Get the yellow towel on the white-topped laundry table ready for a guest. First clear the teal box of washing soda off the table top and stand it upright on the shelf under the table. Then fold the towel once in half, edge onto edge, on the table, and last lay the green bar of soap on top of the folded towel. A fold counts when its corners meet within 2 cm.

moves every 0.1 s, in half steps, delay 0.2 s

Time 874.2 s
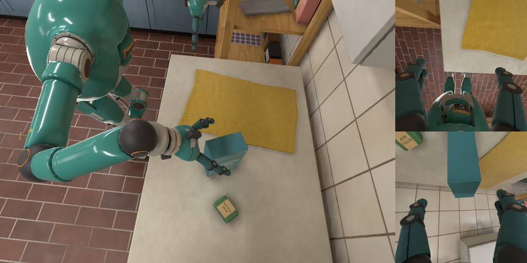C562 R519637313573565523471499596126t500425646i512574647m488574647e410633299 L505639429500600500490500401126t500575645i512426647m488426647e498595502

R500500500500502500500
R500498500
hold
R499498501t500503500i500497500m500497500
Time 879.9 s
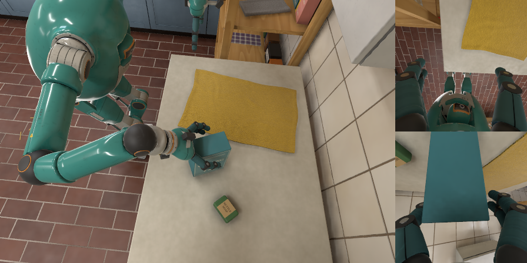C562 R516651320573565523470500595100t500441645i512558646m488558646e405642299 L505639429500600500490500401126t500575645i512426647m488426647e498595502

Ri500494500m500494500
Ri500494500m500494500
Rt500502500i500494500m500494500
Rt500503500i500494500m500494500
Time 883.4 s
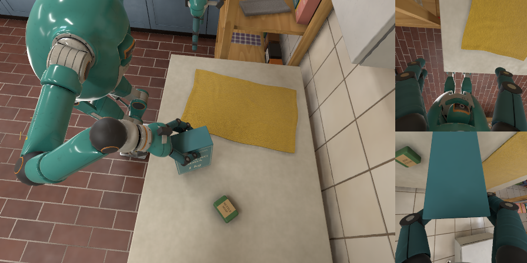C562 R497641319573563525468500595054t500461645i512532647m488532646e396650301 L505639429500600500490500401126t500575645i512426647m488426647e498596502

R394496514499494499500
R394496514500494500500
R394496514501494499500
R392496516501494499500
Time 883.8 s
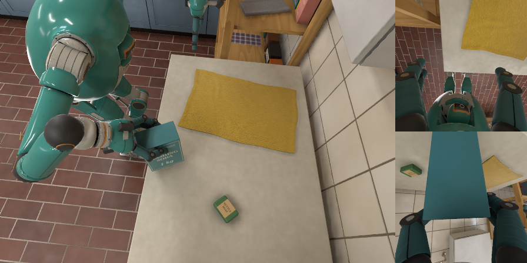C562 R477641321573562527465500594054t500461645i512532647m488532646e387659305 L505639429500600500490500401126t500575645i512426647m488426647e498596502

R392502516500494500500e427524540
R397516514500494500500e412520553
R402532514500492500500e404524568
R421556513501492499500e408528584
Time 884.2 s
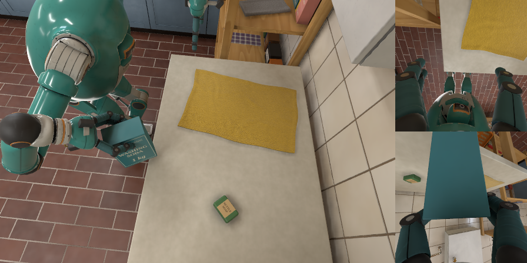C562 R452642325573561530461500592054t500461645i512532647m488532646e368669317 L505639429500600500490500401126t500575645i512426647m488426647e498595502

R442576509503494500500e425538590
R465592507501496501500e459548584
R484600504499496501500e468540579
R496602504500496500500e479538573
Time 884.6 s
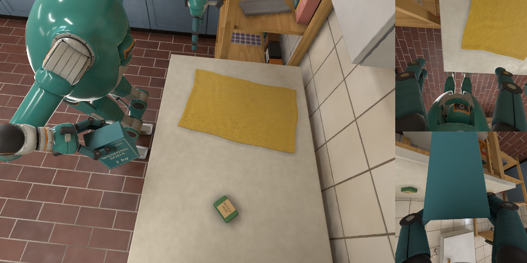C562 R438659327573560534458500591053t500461645i512532647m488532646e354678336 L505639429500600500490500401126t500575645i512426647m488426647e498595502

R496602504501496501500
R497602503
R499600501499498501500
R499600504499496501500
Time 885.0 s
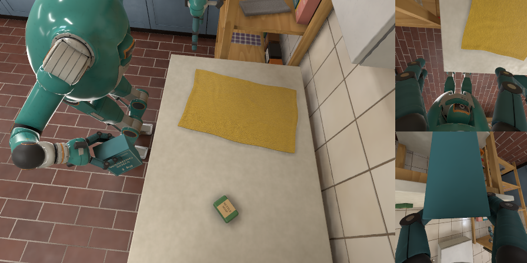C562 R438680328572560536455500589053t500461645i512532647m488532646e352685348 L505639429500600500490500401126t500575645i512426647m488426647e498595502

R499600504
R497600503500498500500e521532550
R497598503500498500500
R499598504500498500500
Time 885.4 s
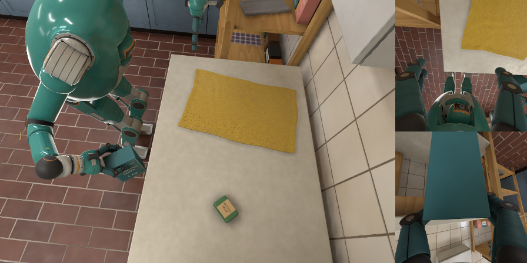C562 R438703328571560537454500589053t500461645i512532647m488532646e354694361 L505639429500600500490500401126t500575645i512426647m488426647e498595502

R499600504499498501500
R500600506499498501500e522518526
R503598506500498500500e527520522
R503600506500498500500e525518514
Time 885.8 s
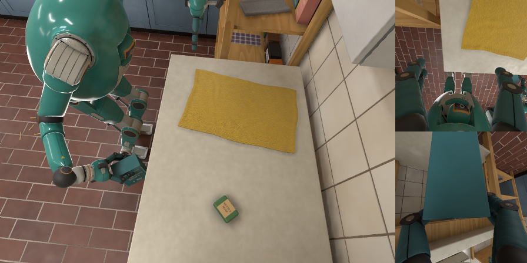C562 R438726329570560538452500588053t500461645i512532647m488532646e359699370 L505639429500600500490500401126t500575645i512426647m488426647e498596502

R503600509e524516510
R504598510e527514507
R507598510e530514502
R507598510e533516496
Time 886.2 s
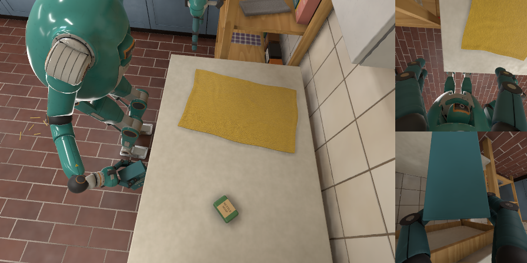C562 R439750331570560539451500587053t500461645i512532647m488532646e365703374 L505639429500600500490500401126t500575645i512426647m488426647e498596502

R506596511500500500500e534516492
R506586511e531514489
R506570509e528512489
R504538504e517506492
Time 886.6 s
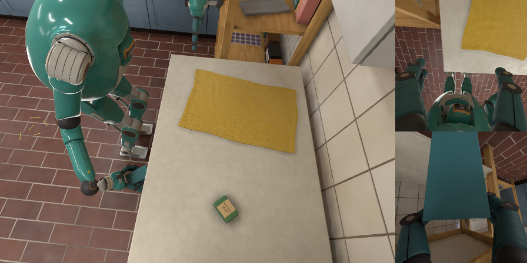C562 R441772333570560540451500587053t500461645i512532647m488532646e372707373 L505639429500600500490500401126t500575645i512426647m488426647e498595502

R500508500e503502497
hold
hold
R517498500500502500500
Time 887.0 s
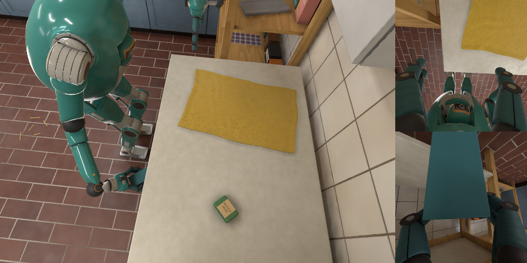C562 R442780334570560539451500587053t500461645i512532647m488532646e377708372 L505639429500600500490500401126t500575645i512426647m488426647e498596502

R537504498500506500500
R554508498500508500500
R562510498499508501500
R572512497499510501500
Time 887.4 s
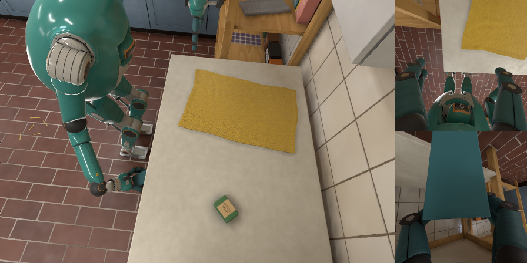C562 R449782334571560537454500589053t500461645i512532647m488532646e380710371 L505639429500600500490500401126t500575645i512426647m488426647e498596502

R582514495500510500500e555514496
R591516496500510500500e565514495
R593518496499512501500
R595520497499514501500
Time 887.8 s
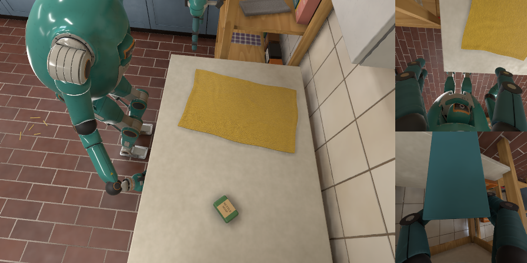C562 R467786333573560532460500592053t500461645i512532647m488532646e392713370 L505639429500600500490500401126t500575645i512426647m488426647e498595502

R596518496499514501500
R592516497499512501500
R585516498500510500500e572498488
R571520498500508500500e569496485
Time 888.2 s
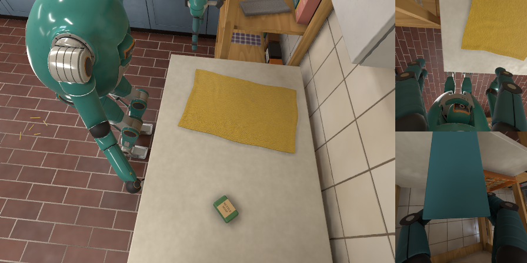C562 R486790332575561525469500595053t500461645i512532647m488532646e403714368 L505639429500600500490500401126t500575645i512426647m488426647e498595502

R558522497500508500500
R533530499
R514532500
R503526500499502501500
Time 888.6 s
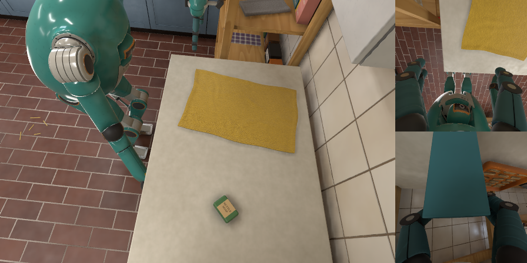C562 R500796331576561521474499597053t500461645i512532647m488532646e418712364 L505639429500600500490500401126t500575645i512426647m488426647e498596502

R500518500
hold
hold
hold
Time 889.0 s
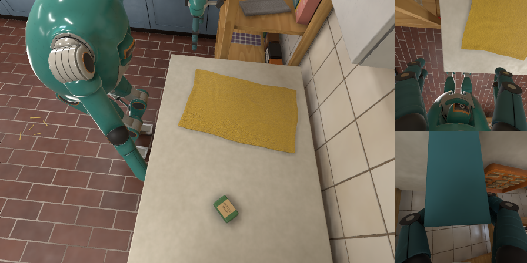C562 R502801331577561519475500597053t500461645i512532647m488532647e425710359 L505639429500600500490500401126t500575645i512426647m488426647e498595502

R493512501t500524495i500480495m500481496
Rt500508499i500493499m500493499
R493510501501500501500t500499500i500501500m500501500
Rt500498500i500501500m500502500
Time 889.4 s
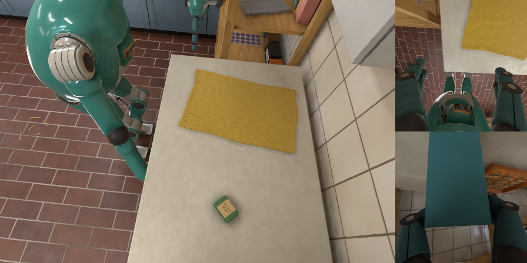C562 R502801331577561519475501597054t500461645i512532647m488533647e426709358 L505639429500600500490500401126t500575645i512426647m488426647e498595502

Rt500497500i500502500m500503500
Rt500496500i500503500m500503500
Rt500488500i500516500m500514500
Rt500481500i500522500m500521500
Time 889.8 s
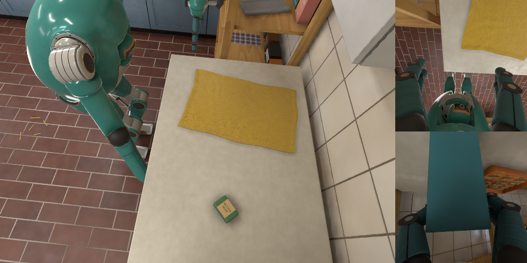C562 R501802331576562520475500597061t500457645i512535647m488536647e426709357 L505639429500600500490500401126t500575645i512426647m488426647e498596502

Rt500485500i500520499m500519499
Rt500493500i500511499
R499500501
Rm500502500
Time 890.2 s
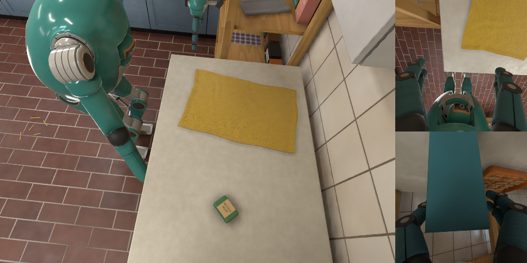C562 R501802331576562520475500597097t500441645i512555647m488555647e426709357 L505639429500600500490500401126t500575645i512426647m488426647e498595502

hold
hold
R499498499
R485490496
R469478491
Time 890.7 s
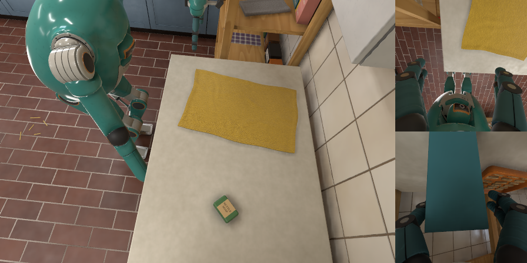C562 R501802331576562520475500597100t500441645i512558646m488558646e426709358 L505639429500600500490500401126t500575645i512426647m488426647e498595502

R452466485
R444456485
R441454485500500500500
R448460487e447506526
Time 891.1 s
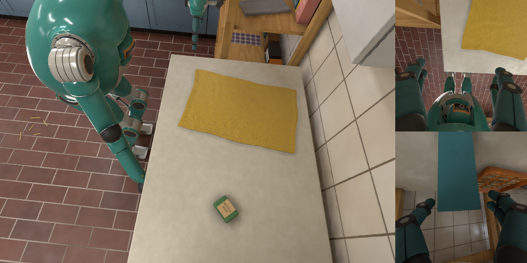C562 R492795328576562520475500597100t500441645i512558646m488558646e412713365 L505639429500600500490500401126t500575645i512426647m488426647e498595502

R469476491
hold
hold
hold
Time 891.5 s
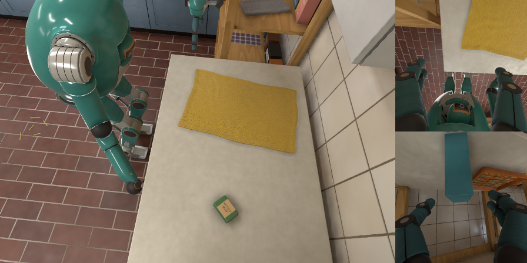C562 R485789327576562520475500597100t500441645i512558646m488558646e405714368 L505639429500600500490500401126t500575645i512426647m488426647e498596502

hold
R499500499
hold
R499500499
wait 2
R475476494499494493500t500505500i500495500m500495500 Lt500496500i500504500m500504500
R448452489499488487500t500513500i500487500m500488500 Lt500488500i500512500m500512500
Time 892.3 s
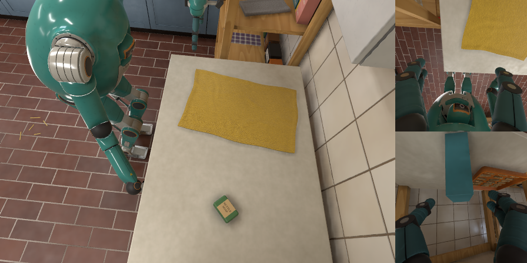C562 R485789327576561520475500597100t500441645i512558646m488558646e405714368 L505639429500600500490500401126t500575645i512426647m488426647e498596502

R429438488499486484500i500487500m500488500 Lt500488500i500512500m500512500
R422428489499482482500i500487500m500488500 Lt500490500i500511500m500511500
R418426488499482479500t500504500i500487500m500488500e441488494 Lt500493500i500511500m500511500
R421424488499482479500t500503500i500488500m500488500e448486489 Lt500495500i500511500m500511500
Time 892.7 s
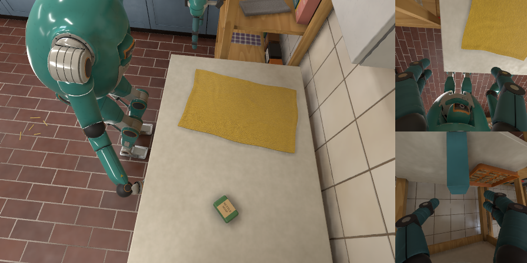C562 R473778325580555526467503594077t500452645i512546646m488547646e392712368 L505639429500600500490500401108t500563646i512438647m488438647e498596502

R424422488499482479500t500506500i500488500m500488500e449484485 Lt500495500i500511500m500511500
R429416488499480479500t500508500i500488500m500488500e452482482 Lt500494500i500511500m500511500
R439410489500480480500t500511500i500489500m500488500e458482482 Lt500492500i500511500m500511500
R448404492499482482500t500512500i500495500m500495500 Lt500492500i500511500m500511500
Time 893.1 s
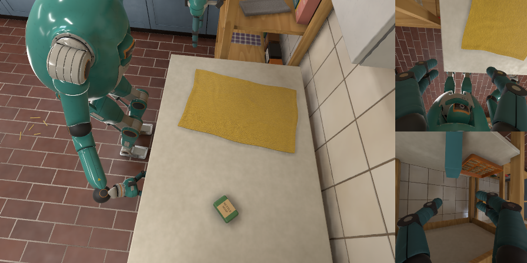C562 R456761323583543537455510589058t500457646i512532646m488533647e380709366 L505639429500600500490500401089t500556646i512451647m488451647e498596502

R460398497499484482500t500512500i500496500m500495500 Lt500491500i500512500m500512500
R473396498500484483500t500502500i500499500m500499500 Lt500491500i500512500m500512500
R487394501502484484500t500507498i500492498m500492498 Lt500491500i500512500m500512500
R499392501500486486500t500504500i500499500m500499500e471478476 Lt500491500i500511500m500511500
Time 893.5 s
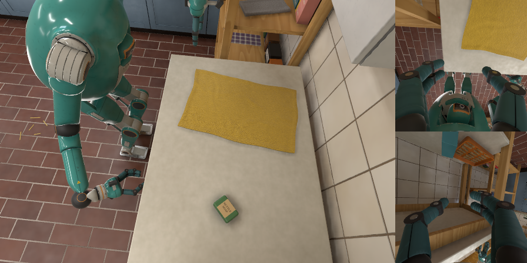C562 R446739322582533547446518582036t500471646i512524646m488525647e371705363 L505639429500600500490500401065t500547646i512464647m488464647e498596502

R503390503500488486500t500507498i500496499m500496499e471476473 Lt500489500i500506500m500506500
R506390503500488486500t500515496i500491498m500490498e467470466 Lt500488500i500504500m500504500
R507392504500488486500t500502500i500500501m500499500e474472464 Lt500488500
R507392504500488486500t500497502i500505501m500504501e488480467 Lt500493498i500507498m500507498
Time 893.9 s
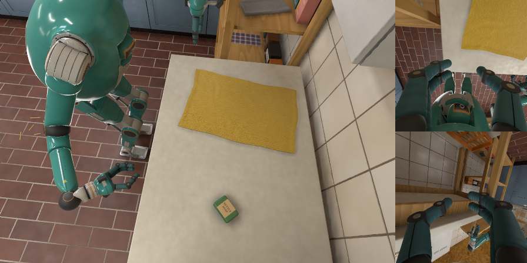C562 R445718323580525554441523577029t500475645i512521646m488521646e367701359 L505639429500600500490500401044t500537646i512475647m488475647e498595502

R507392504500488486500i500507502e498484466 Lt500496500i500501500m500501500
R510392504500488486500e503484460 Lt500498500
R517394506499486487500e513486454
R530398507497484486500
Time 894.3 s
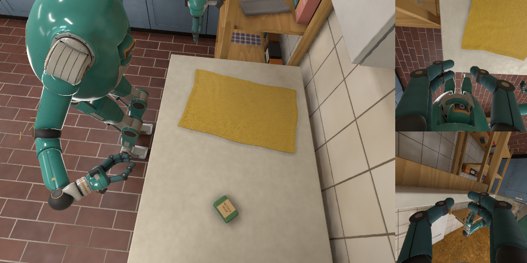C562 R446694324577518561436529571027t500477645i512521646m488521646e363696351 L505639429500600500490500401029t500526645i512479646m488479646e498596502

R551408512495480486500 Li500499500m500499500
R572424517490476487500
R592448520489474489500
R603470520487472490500e606490433
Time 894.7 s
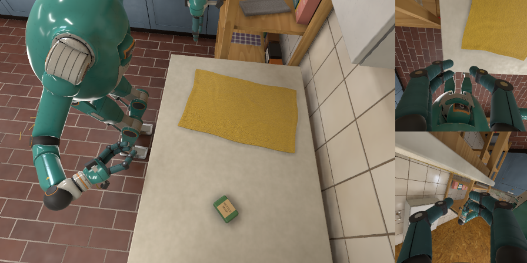C562 R453672326570513570431538562029t500476645i512523647m488523646e368692339 L505639429500600500490500401030t500524646i512478647m488478647e498596502

R609488520483474491500e612488443
R611498520482476493500e611482451
R610502521483476494500e611476459
R610502521483476494500e615468466 L500500500500498500500
